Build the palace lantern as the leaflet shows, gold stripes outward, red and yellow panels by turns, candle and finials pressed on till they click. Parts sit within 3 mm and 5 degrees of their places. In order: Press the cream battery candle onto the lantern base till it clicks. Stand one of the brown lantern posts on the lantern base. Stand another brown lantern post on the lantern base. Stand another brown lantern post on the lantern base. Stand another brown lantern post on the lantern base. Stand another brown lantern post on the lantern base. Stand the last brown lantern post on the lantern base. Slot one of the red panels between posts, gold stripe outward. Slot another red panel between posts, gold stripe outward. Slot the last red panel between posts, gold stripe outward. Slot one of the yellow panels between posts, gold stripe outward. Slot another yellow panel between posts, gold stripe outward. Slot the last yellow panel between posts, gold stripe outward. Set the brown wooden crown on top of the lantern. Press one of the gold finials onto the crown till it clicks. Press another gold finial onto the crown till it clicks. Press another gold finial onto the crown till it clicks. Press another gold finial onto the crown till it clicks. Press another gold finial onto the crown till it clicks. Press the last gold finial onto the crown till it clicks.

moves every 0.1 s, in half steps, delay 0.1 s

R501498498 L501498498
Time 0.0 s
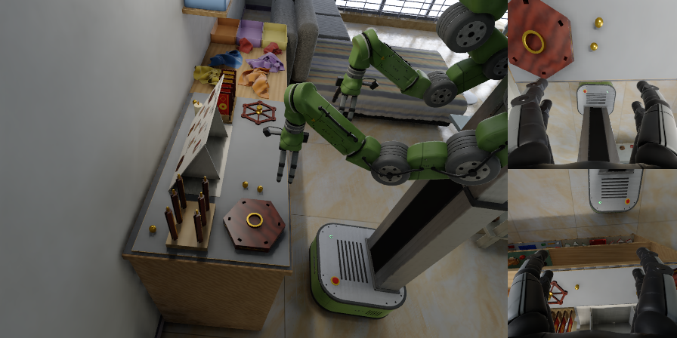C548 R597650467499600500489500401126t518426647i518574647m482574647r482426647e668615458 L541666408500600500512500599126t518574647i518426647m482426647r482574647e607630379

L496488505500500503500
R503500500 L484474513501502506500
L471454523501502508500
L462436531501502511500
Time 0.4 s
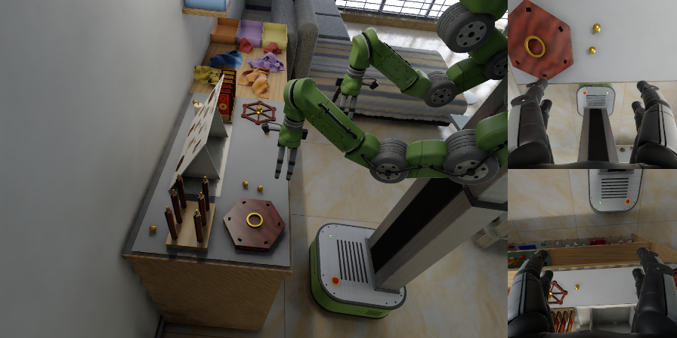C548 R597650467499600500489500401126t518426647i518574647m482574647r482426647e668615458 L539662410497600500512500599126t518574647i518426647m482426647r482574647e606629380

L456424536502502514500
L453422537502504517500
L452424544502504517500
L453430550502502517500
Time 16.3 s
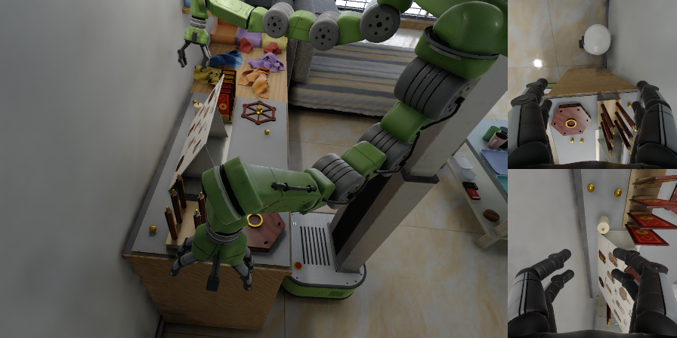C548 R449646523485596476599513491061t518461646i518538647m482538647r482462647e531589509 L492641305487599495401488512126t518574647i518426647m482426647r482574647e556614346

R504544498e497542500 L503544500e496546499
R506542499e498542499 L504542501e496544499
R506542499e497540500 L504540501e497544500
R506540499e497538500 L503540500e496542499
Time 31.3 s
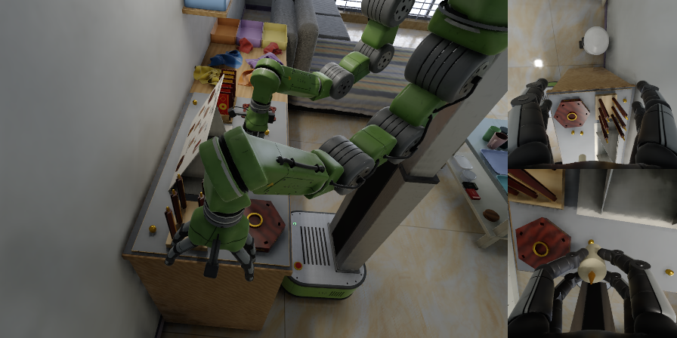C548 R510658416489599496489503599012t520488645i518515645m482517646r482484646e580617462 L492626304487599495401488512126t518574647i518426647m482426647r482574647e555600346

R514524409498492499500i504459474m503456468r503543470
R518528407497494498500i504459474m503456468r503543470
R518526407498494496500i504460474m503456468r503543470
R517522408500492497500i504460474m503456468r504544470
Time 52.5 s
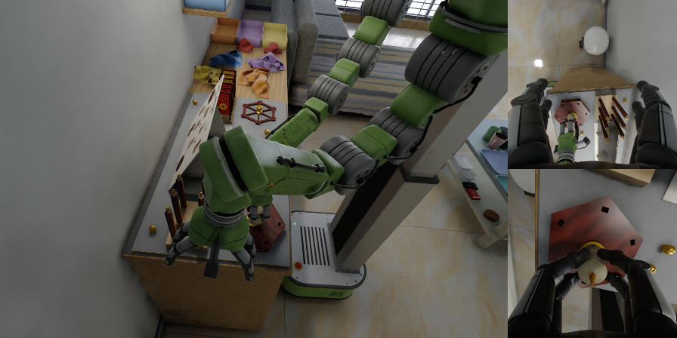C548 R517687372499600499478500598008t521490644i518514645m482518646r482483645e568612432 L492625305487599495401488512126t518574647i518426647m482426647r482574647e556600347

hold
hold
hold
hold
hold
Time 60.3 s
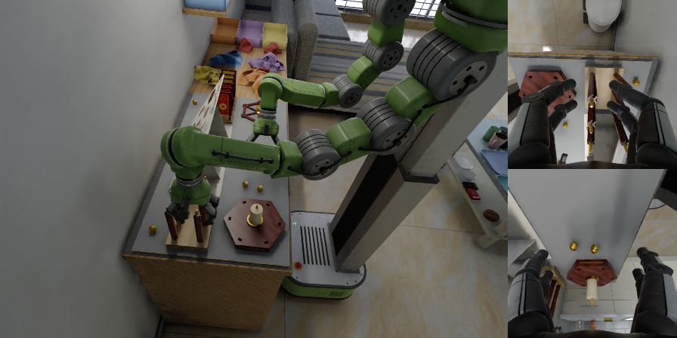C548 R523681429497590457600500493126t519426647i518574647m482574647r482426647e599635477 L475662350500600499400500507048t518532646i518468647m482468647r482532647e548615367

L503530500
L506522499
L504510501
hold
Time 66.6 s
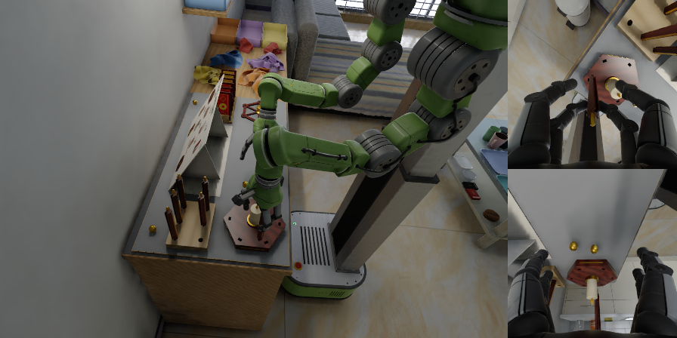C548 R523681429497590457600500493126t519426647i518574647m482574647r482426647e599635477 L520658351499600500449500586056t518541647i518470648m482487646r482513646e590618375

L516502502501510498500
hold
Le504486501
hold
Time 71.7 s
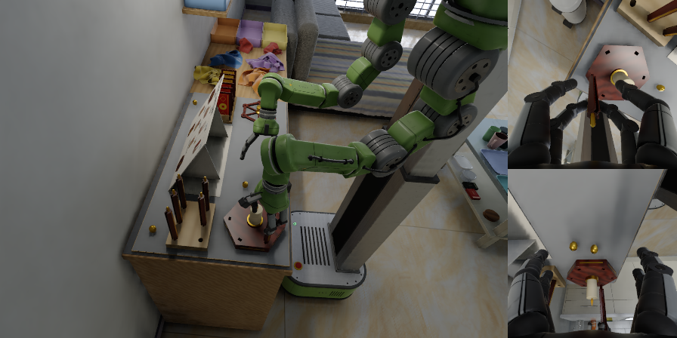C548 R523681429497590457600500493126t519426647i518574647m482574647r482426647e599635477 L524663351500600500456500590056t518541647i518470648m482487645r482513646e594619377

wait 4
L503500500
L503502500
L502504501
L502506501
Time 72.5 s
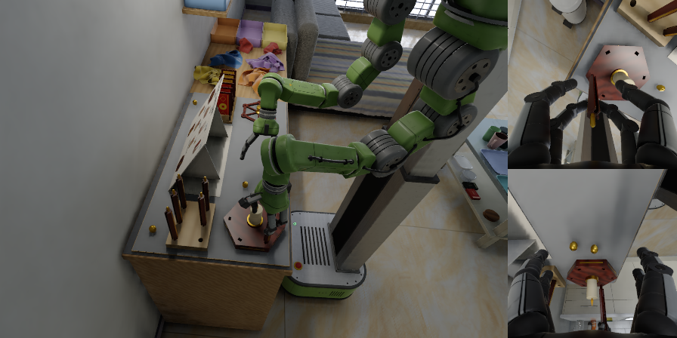C548 R523681429497590457600500493126t519426647i518574647m482574647r482426647e599635477 L524664351500600500456500590056t518541647i518470648m482487645r482513645e594619377

L502508501
L504510501
L504510501
L503512500
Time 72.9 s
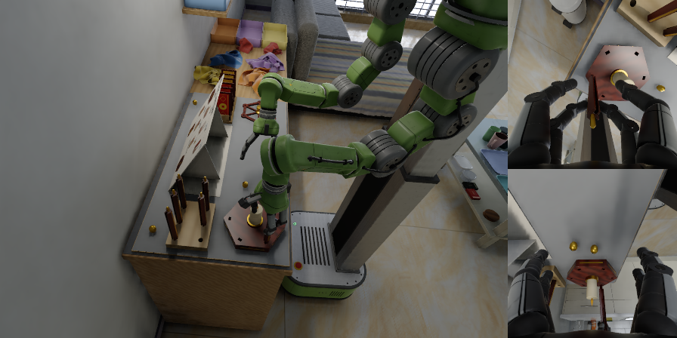C548 R523681430497590457600500493126t519426647i518574647m482574647r482426647e599635477 L524664351500600500456500590056t518541647i518470648m482487645r482513645e594619377

L501510498
L500504500
L502504501
L502502501499500502500
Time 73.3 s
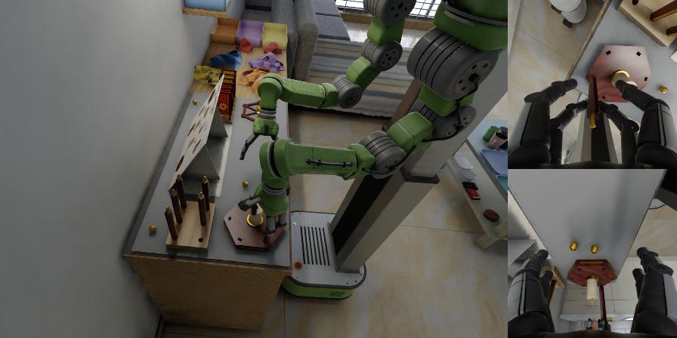C548 R523681429497590457600500493126t519426647i518574647m482574647r482426647e599635477 L524666351500600500456500590056t518541647i518470648m482487645r482513645e594620377

L503502500
L502502501
L502504501
L502504501
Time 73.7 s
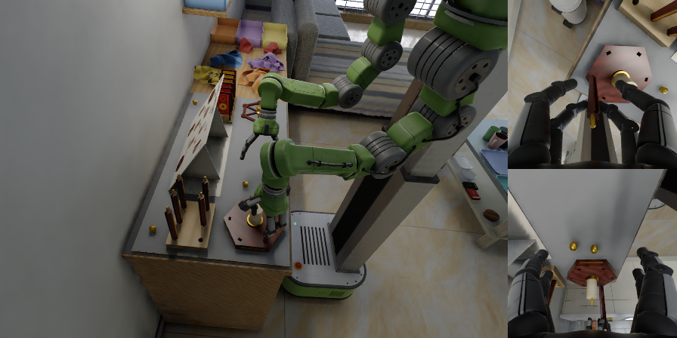C548 R523681429497590457600500493126t519426647i518574647m482574647r482426647e599635477 L524667351500600500456500590056t518541647i518470648m482487645r482513645e594621377

L503504500
L503506500
hold
L502504501
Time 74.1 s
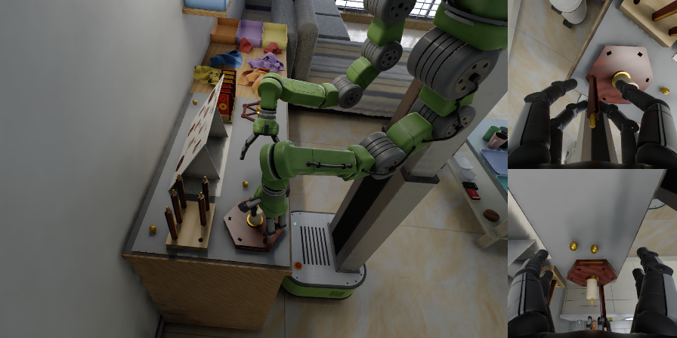C548 R523681429497590457600500493126t519426647i518574647m482574647r482426647e599635477 L524668351500600500456500590056t518541647i518470648m482487645r482513645e594621377

L502504501
hold
L502502501
L503506500
L503506500
L503508500
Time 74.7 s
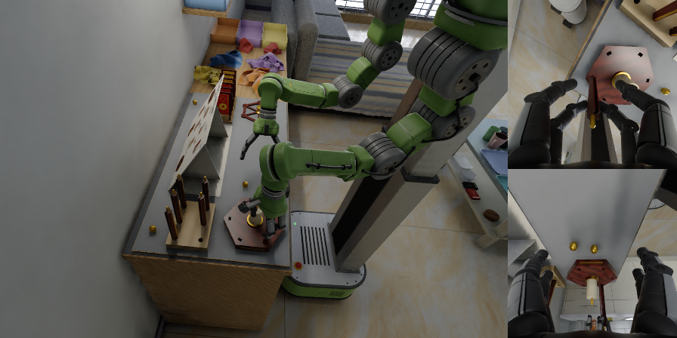C548 R523681429497590457600500493126t519426647i518574647m482574647r482426647e599635477 L524669351500600500456500590056t518541647i518470648m482487645r482512645e594622377

hold
L504510501
hold
hold
hold
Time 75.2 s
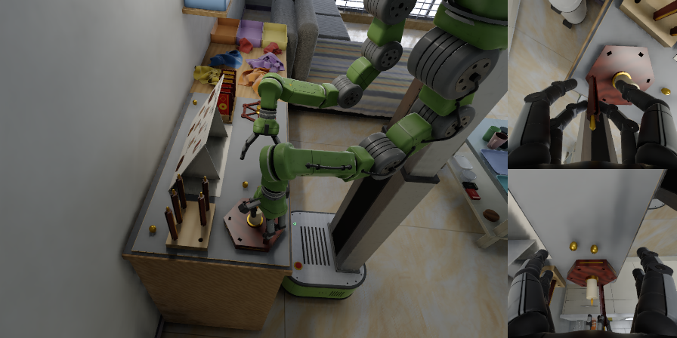C548 R523681429497590457600500493126t519426647i518574647m482574647r482426647e599635477 L524669351500600500456500590056t518541647i518470648m482488645r482512645e594622377

L504506501i500493500m500511496r500489496
L504504501i500498500m500503499r500497499
L504502501i500501500m500500501r500500501
Lt500498500m500501500r500499500
L503498500t500497500r500499500
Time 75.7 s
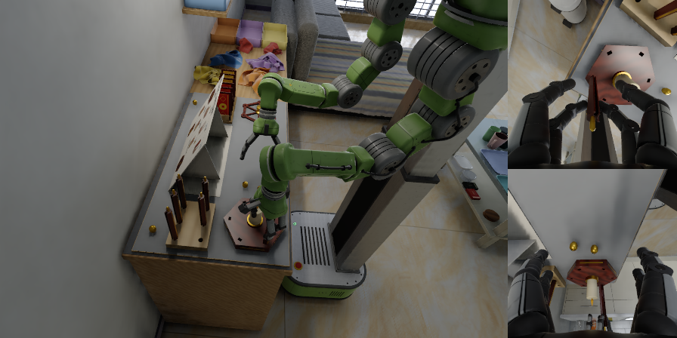C548 R523681429497590457600500493126t519426647i518574647m482574647r482426647e599635477 L524670351500600500456500590058t518541647i518468648m482486646r482514646e594622377

Lt500496500m500502499
Lt500496500r500498499
L502498501t500495500
Lt500495500
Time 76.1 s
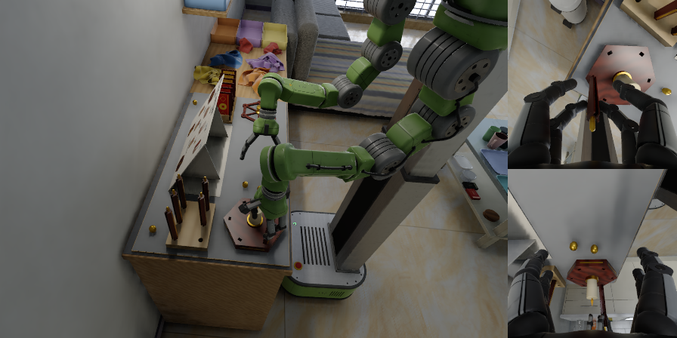C548 R523681429497590457600500493126t519426647i518574647m482574647r482426647e599635477 L524670351500600500456500590052t518537647i518469648m482486646r482514646e595622377

Lt500495500m500503499
Lm500503498r500497498
hold
Lm500504498
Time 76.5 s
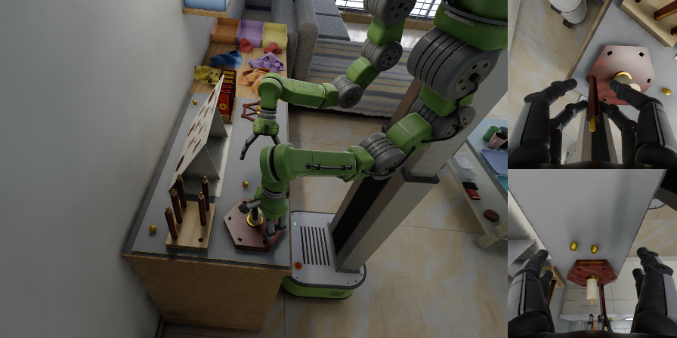C548 R523681429497590457600500493126t519426647i518574647m482574647r482426647e599635477 L524670351500600500456500590046t518531647i518469648m482486645r482514645e595622377

Lr500496499
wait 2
L500484500
L500464500m500505499r500496499
L501442498
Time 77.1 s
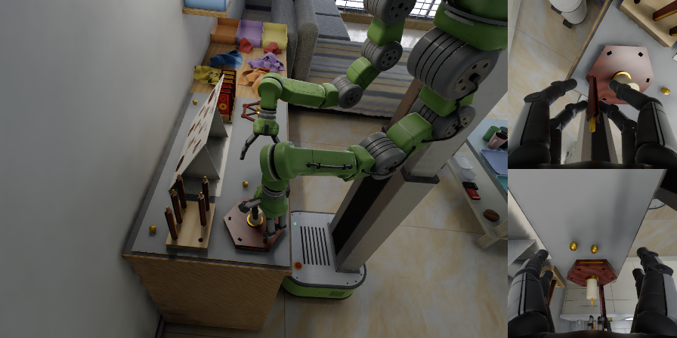C548 R523681429497590457600500493126t519426647i518574647m482574647r482426647e599635477 L524667351500600500456500590046t518531647i518469648m482486645r482513645e594621377

Re500502500 L501430498r500495499e492454497
Re500504500 L495426503500496500500r500495498e488448496
L487432510500490500500m500505498
L471458518501478498500r500494498
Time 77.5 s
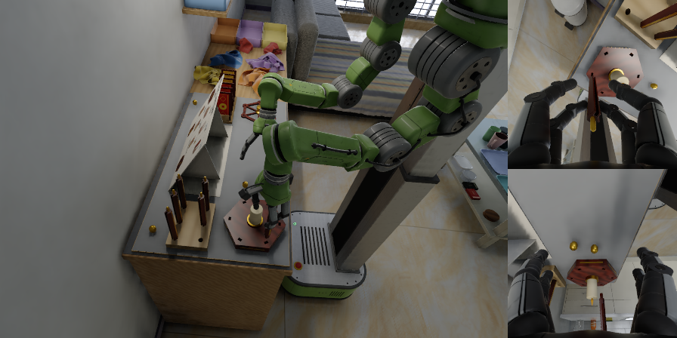C548 R523681429497590457600500493126t519426647i518574647m482574647r482426647e599636477 L523653351499600500454500589046t518531647i518469648m482486645r482513645e593613376

L456484524501468498500m500506498
L445496528500464500500r500494498
L444500529500464500500
Re500502500 L445500528499464502500e453496498
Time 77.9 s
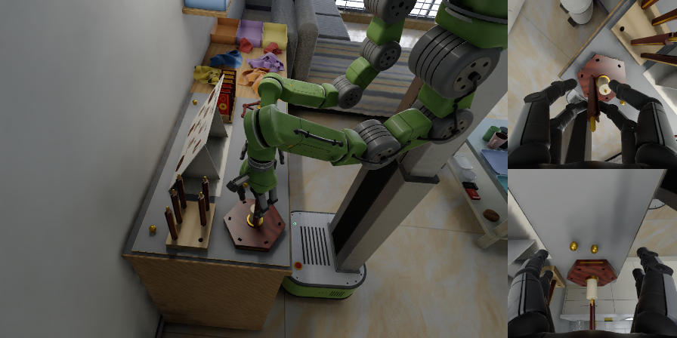C548 R523681429497590457600500493126t519426647i518574647m482574647r482426647e599636477 L513650356500600500435500576046t518531647i518469648m482487645r482513645e584610375

L448498527500464503500r500494497e456490501
L446496529500464503500m500506498e453492501
Re500494500 L446496529500462503500
L446498529500462503500
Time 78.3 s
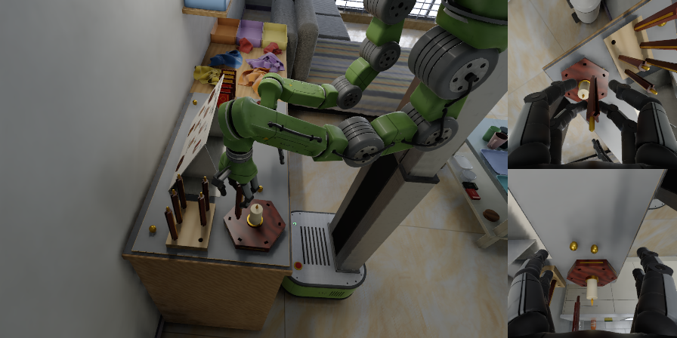C548 R523681429497590457600500493126t519426647i518574647m482574647r482426647e599636477 L501650362500600500417500556046t518531647i518469648m482487645r482513645e574609375

L444498529500464503500r500494498
L443500526500464500500m500507497r500493498
L443498526500464500500
L445498528500464503500
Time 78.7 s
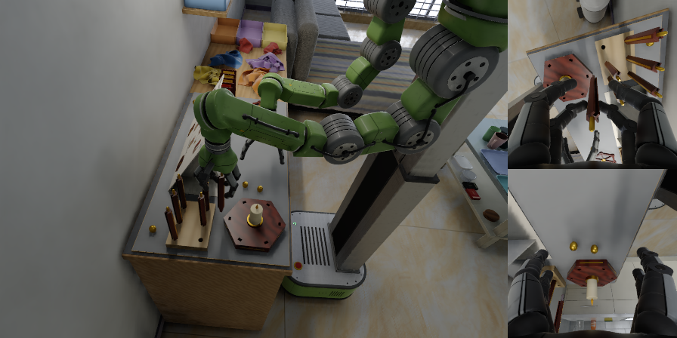C548 R523681429497590457600500493126t519426647i518574647m482574647r482426647e599635477 L488650368501600500405501531046t518531647i518469648m482487645r482513645e562608376

L448500527500466503500
L461522520500472503500m500507497r500493497
L476550514500482503500
L491568505
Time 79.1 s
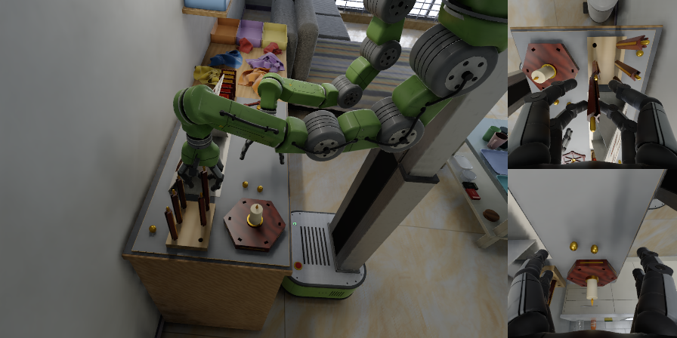C548 R523681429497590457600500493126t519426647i518574647m482574647r482426647e599635477 L478653373501600500400501509046t518531647i518469648m482487645r482513645e552608377

L498568499
L504558495r500492497
L505544497
L506524499m500508497
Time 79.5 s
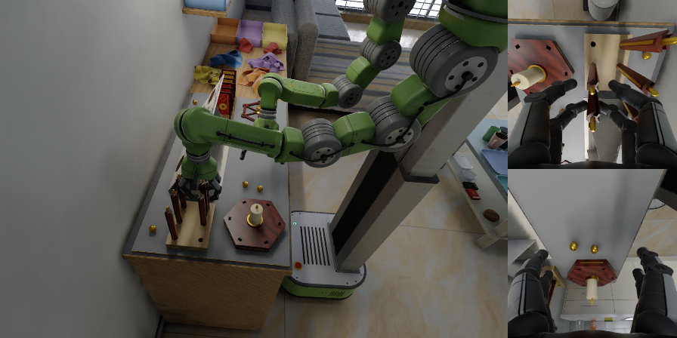C548 R523681429497590457600500493126t519426647i518574647m482574647r482426647e599635477 L477666373501600500400500507046t518531647i518469648m482487645r482513645e552614377

hold
L503504500
hold
hold
hold
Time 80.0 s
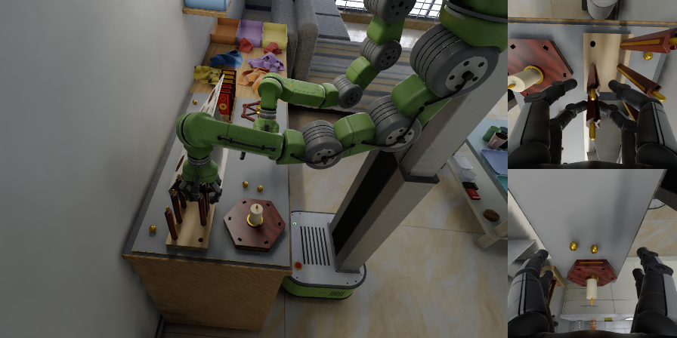C548 R523681429497590457600500493126t519426647i518574647m482574647r482426647e599635477 L477668373500600500400500507046t518531647i518469648m482487645r482513645e553615377

hold
hold
Lm500509498
hold
hold
Lm500509497
hold
hold
hold
hold
Lr500492497
Lm500509496
hold
Lr500491498
hold
hold
Lr500491497
hold
Lr500491496
hold
hold
hold
Lr500491496
hold
hold
hold
hold
Lr500490497
hold
hold
Lr500490496
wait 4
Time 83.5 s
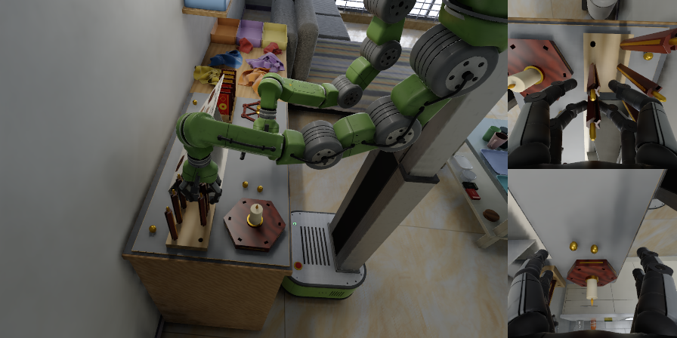C548 R523681429497590457600500493126t519426647i518574647m482574647r482426647e599635477 L477668373500600500400500507046t518531647i518469648m482487645r482512645e553615377

Lr500490496
hold
hold
hold
Lm500510497
hold
hold
Lm500510496
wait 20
Lr500489495
hold
Lm500510496
hold
hold
hold
hold
hold
Lr500489496
hold
hold
hold
Lm500510498r500488497
Lm500517492r500483492
hold
hold
hold
hold
hold
hold
hold
Re496514499 L503486500e494504501
L502468501
L499448502
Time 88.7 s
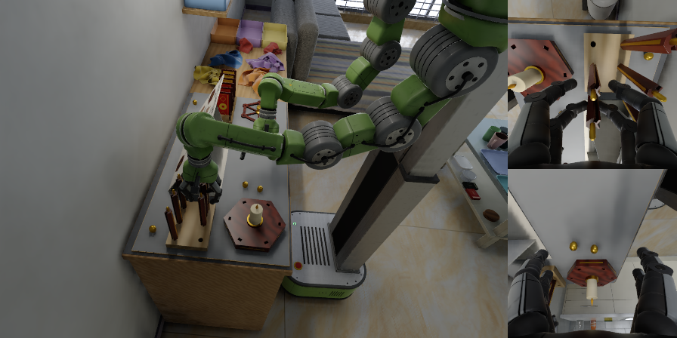C548 R523681429497590457600500493126t519426647i518574647m482574647r482426647e599636477 L477668373500600500400500507046t518531647i518469648m482488645r482512645e553616377

L502436501
L515440494498504499500
L531452486498508499500
L549472483498514499500
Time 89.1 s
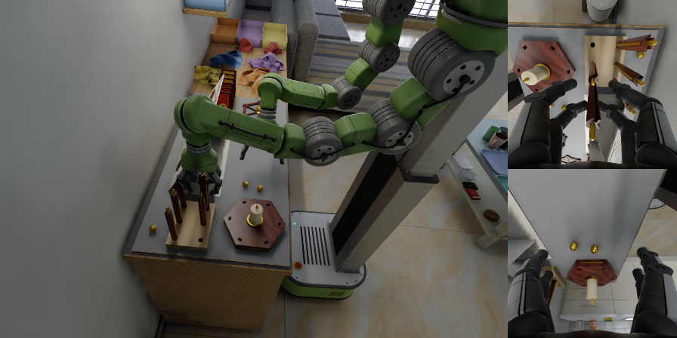C548 R523681429497590457600500493126t519426647i518574647m482574647r482426647e599637477 L477656373500600500400500509046t518531647i518469648m482488645r482512645e552612377

L562490480498518499500
L562502473500524497500
L557510464501528498500
L548514459501532498500
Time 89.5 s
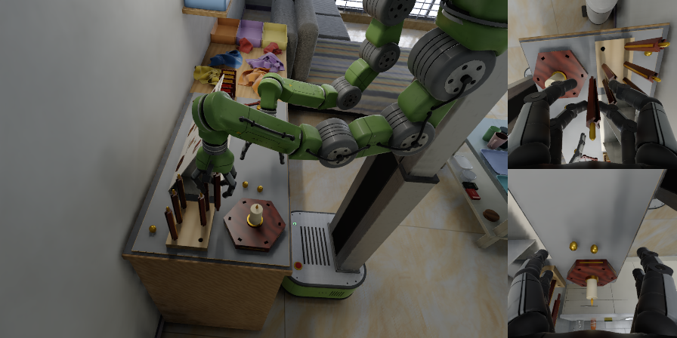C548 R523681429497590457600500493126t519426647i518574647m482574647r482426647e599637477 L489653368500600499402500521046t518531647i518469648m482488645r482512645e562612376

L540514456498534499500
L539512457498534499500
L540510460498534499500
L540510460498534499500
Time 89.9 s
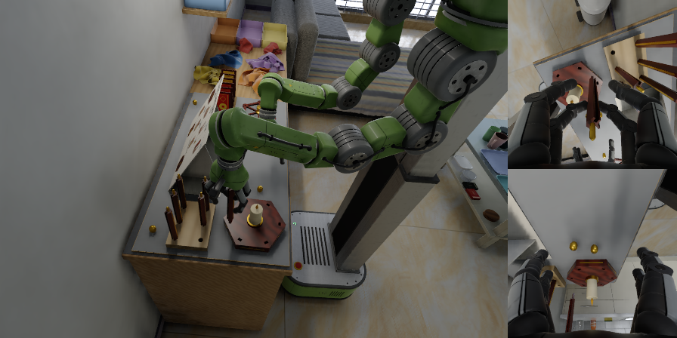C548 R523681429497590457600500493126t519426647i518574647m482574647r482426647e599637477 L498656359499600499410500544046t518531647i518469648m482488645r482512645e570614374

L540512463500534500500
L543514475501534498500
L548514487498534499500
L551512497498532499500
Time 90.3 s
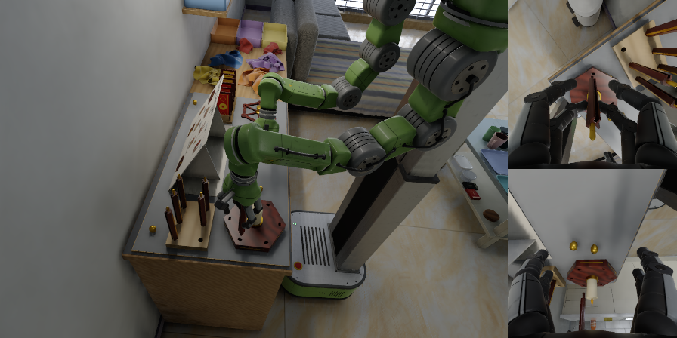C548 R523681429497590457600500493126t519426647i518574647m482574647r482426647e599637477 L506659351500600500425500566046t518531647i518469648m482488645r482512645e578615373

L556512504500532500500
L556512506500534500500
L552512508500534500500
L541512507500526497500
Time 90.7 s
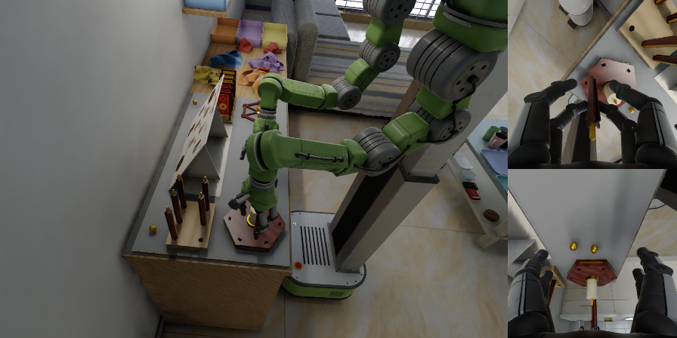C548 R523681429497590457600500493126t519426647i518574647m482574647r482426647e599637477 L517662351499600499443500582046t518531647i518469648m482488645r482512645e589616375

L531510506500518497500
L516504502500510500500
hold
hold
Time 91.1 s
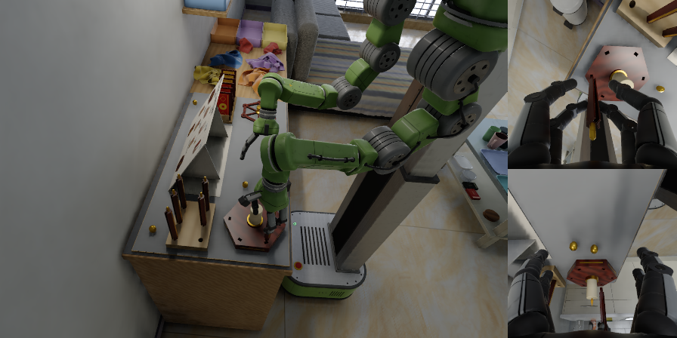C548 R523681429497590457600500493126t519426647i518574647m482574647r482426647e598637477 L524663352499600499456500590046t518531647i518469648m482488645r482512645e595616377

hold
L504500501
L504504498
L505508494502500501500
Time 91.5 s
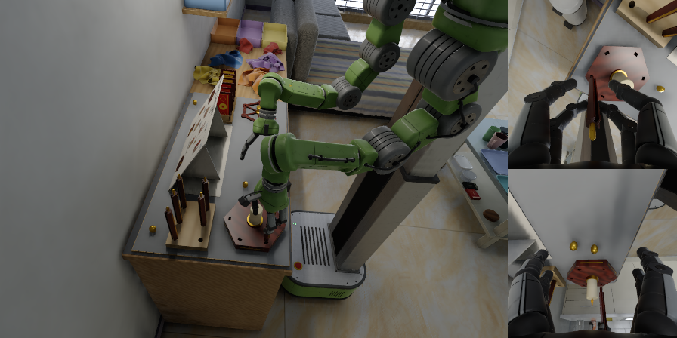C548 R523681429497590457600500493126t519426647i518574647m482574647r482426647e599637477 L524664352499600499456500590046t518531647i518469648m482488645r482512645e595616377

L502508494
L502508497
L502508501
L502506501
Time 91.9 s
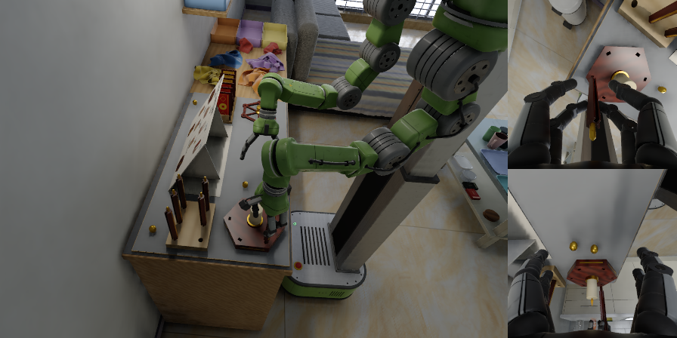C548 R523681429497590457600500493126t519426647i518574647m482574647r482426647e599637477 L524666351499600500456499590046t518531647i518469648m482488645r482512645e595617377

L502502501
L503502502
L504502501
L503502500
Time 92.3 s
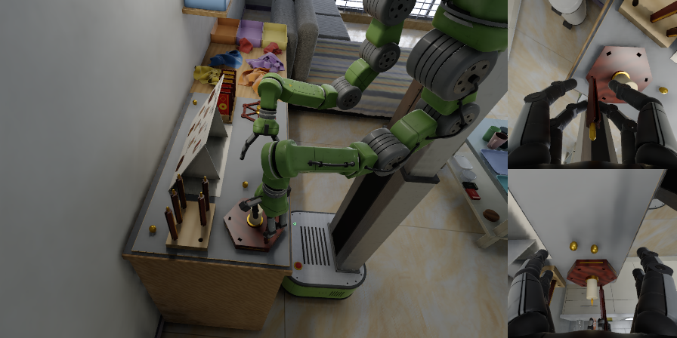C548 R523681429497590457600500493126t519426647i518574647m482574647r482426647e599637477 L524667351499600500456499590046t518531647i518469648m482488645r482512645e595618377

L500502500
L500502500
L502504501
L502504501
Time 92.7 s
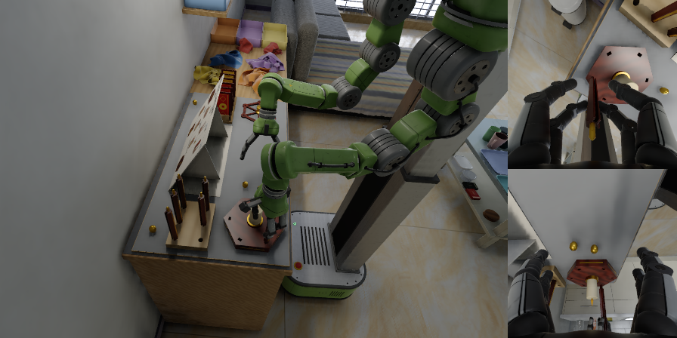C548 R523681429497590457600500493126t519426647i518574647m482574647r482426647e599637477 L524668351499600500456499590046t518531647i518469648m482488645r482512645e595618377

L502504501
L503504500
L503504500
L502504501
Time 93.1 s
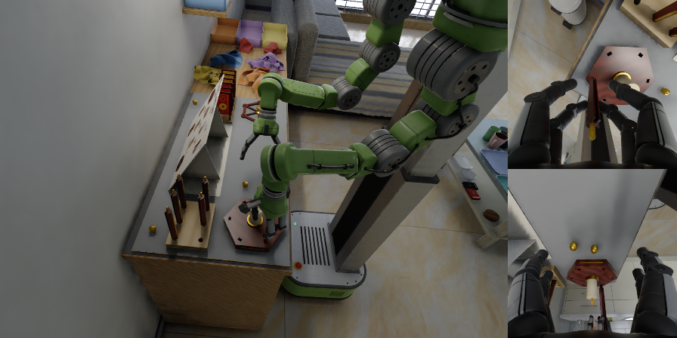C548 R523681429497590457600500493126t519426647i518574647m482574647r482426647e599637477 L524669351499600500456499590046t518531647i518469648m482488645r482512645e595619377

L502506501
L502506501
L502504501
L503504502
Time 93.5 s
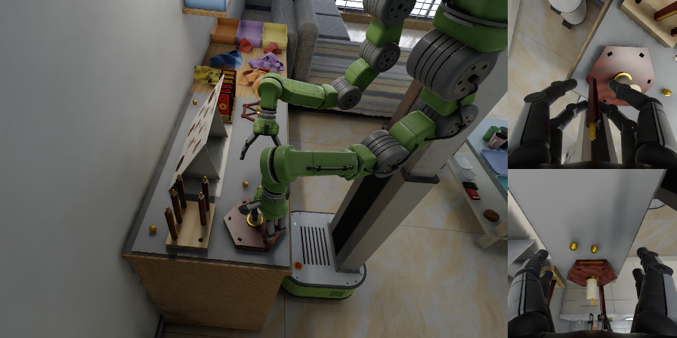C548 R523681429497590457600500493126t519426647i518574647m482574647r482426647e599637477 L524670351499600500456499590046t518531647i518469648m482488645r482512645e595620377

L504504501
L504504501
L503504500
L502504501
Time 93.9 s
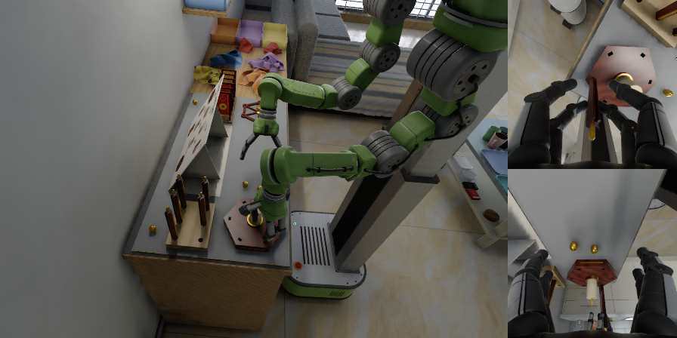C548 R523681429497590457600500493126t519426647i518574647m482574647r482426647e599637477 L524672351499600500456499590046t518531647i518469648m482488645r482512645e596620377

L502504501
L502504501
L503504500
L503506500
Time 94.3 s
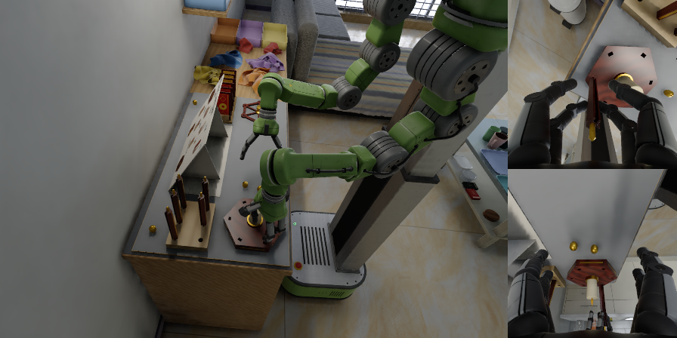C548 R523681429497590457600500493126t519426647i518574647m482574647r482426647e599637477 L524673351499600500456499590046t518531647i518469648m482488644r482512644e596620377

L503508500
L502510501
L503512500
L504514498
L503498500
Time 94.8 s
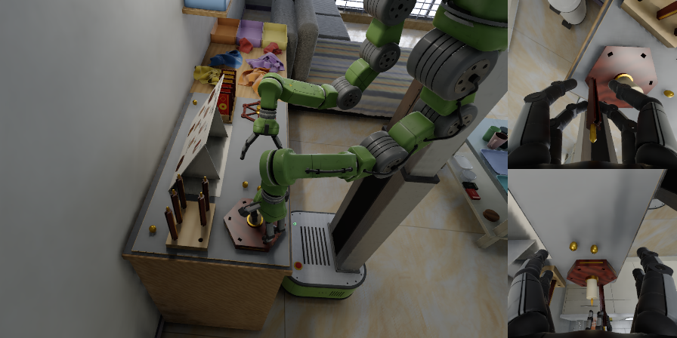C548 R523681430497590457600500493126t519426647i518574647m482574647r482426647e598637477 L524673351499600500456499590046t518531647i518469648m482488644r482512644e595621377

hold
hold
hold
hold
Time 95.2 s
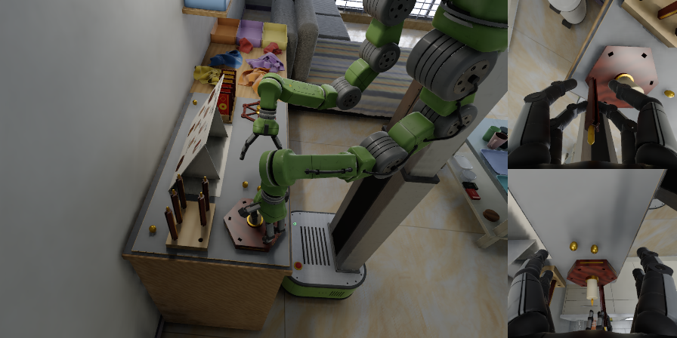C548 R523681429497590457600500493126t519426647i518574647m482574647r482426647e598637477 L524673351499600500456499590046t518531647i518469648m482489644r482511644e595621377

hold
Li500500499m500491499r500509499
Lm500492498r500508498
Lm500492498r500508498
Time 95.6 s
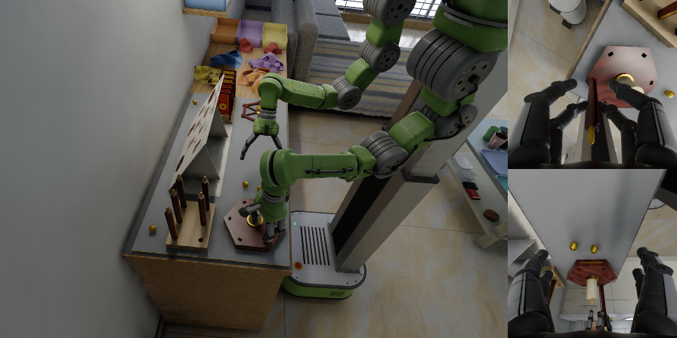C548 R523681429497590457600500493126t519426647i518574647m482574647r482426647e599637477 L524673351499600500456499590046t518531647i518469648m482488644r482512644e596621377

Lm500490499r500510499
Lm500485503r500515503
Lm500488504r500512504
Lm500494504r500507504
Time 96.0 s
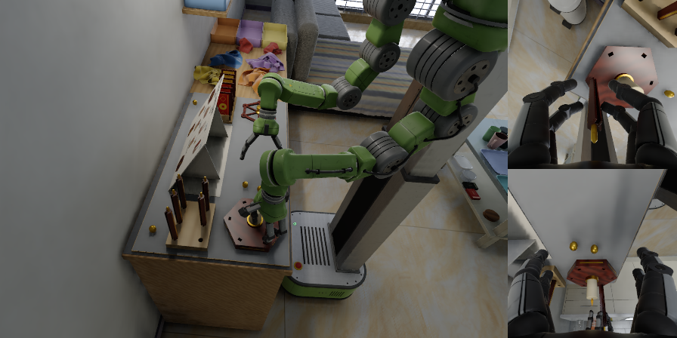C548 R523681429497590457600500493126t519426647i518574647m482574647r482426647e599637477 L524673351499600500456499590046t518531647i518469647m482476642r482524643e596621377

Lm500498502
hold
hold
L503484500
L503464500
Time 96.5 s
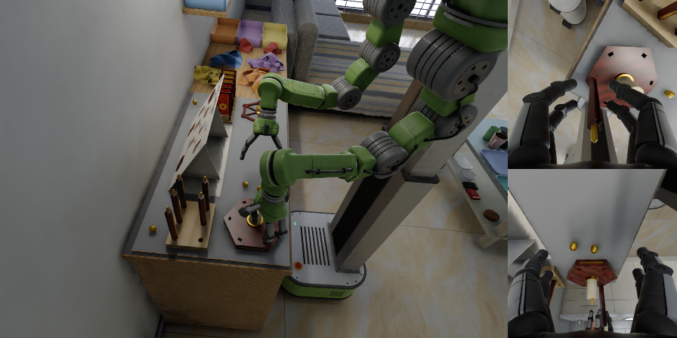C548 R523681429497590457600500493126t519426647i518574647m482574647r482426647e599637477 L524673351499600500456499590046t518531647i518469647m482469646r482532646e596621377

L503444500
L504432501
L504426501
L502430501501498498500
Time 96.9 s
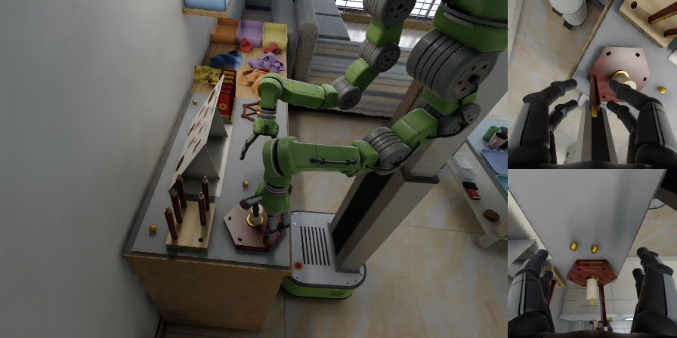C548 R523681429497590457600500493126t519426647i518574647m482574647r482426647e599637477 L524662351498600500456499590046t518531647i518469647m482469646r482531646e595616377

L485442509501488498500
L466458517500478500500
L453478524500470500500
L448492527501466498500
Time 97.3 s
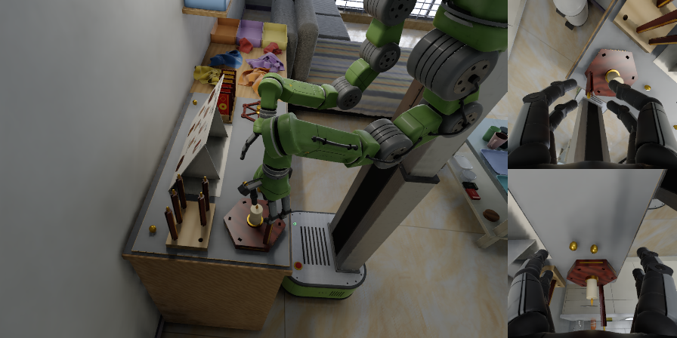C548 R523681429497590457600500493126t519426647i518574647m482574647r482426647e598637477 L521650352499600500449499586046t518531647i518469647m482469646r482531646e591610376

L448500527500466500500
L448500527500466500500
L449500529502466501500
Re500502500 L451498530500466503500e458490502
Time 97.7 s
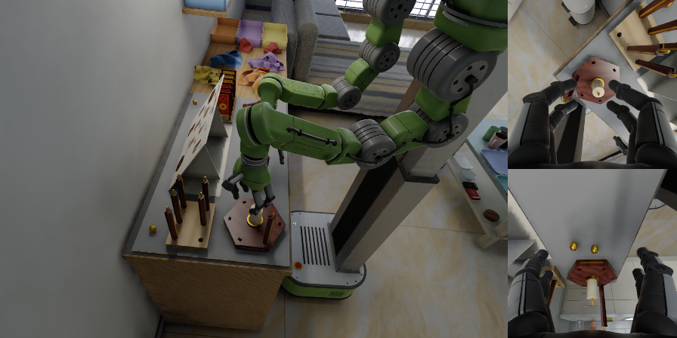C548 R523681429497590457600500493126t519426647i518574647m482574647r482426647e599637477 L509650358500600500429500570046t518531647i518469647m482469646r482531647e580610375

L451496530499464502500e459484503
L448494530499464502500
L446498526502466501500
L444498525502466501500
